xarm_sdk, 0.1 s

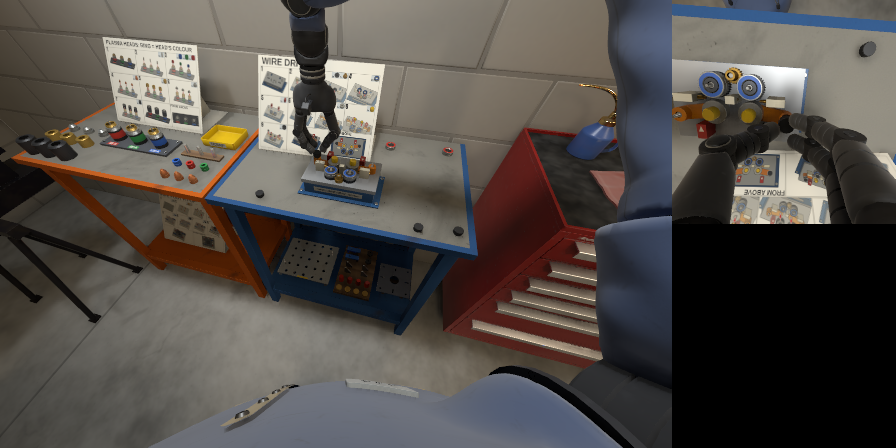R 772 0 126, 0 0 -100, 33 95 0, 10, tips 0 -17 177, 15 16 178, -15 16 178. Base. Camera 133 -9 535, 63 -4 -77, -7 -100 0
arm.set_servo_cartesian([772.1, -0.2, 125.5, -179.9, -0.1, 161.0])
arm.set_gripper_position(56)
arm.move_thumb(0.0, -17.0, 176.6)
arm.move_index(15.2, 15.6, 178.1)
arm.move_middle(-15.2, 15.5, 178.1)
base.move(0.0, 0.0, 0.0)

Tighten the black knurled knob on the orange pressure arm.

arm.set_servo_cartesian([773.2, -0.1, 125.3, -180.0, -0.1, 186.5])
arm.set_gripper_position(57)
arm.move_thumb(0.0, -17.4, 176.8)
arm.move_index(15.2, 15.9, 177.8)
arm.move_middle(-15.2, 15.4, 178.2)
